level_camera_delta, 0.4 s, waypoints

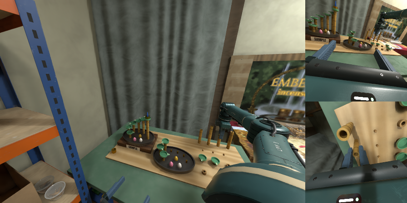R 458 433 581, 0 100 0, -40 0 -92, 17. L -70 418 251, 54 -7 84, 84 0 -54, 110. Base. Head -38 18. Camera 529, 0 31 95, 100 0 0

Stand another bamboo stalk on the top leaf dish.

R491453495500500500497
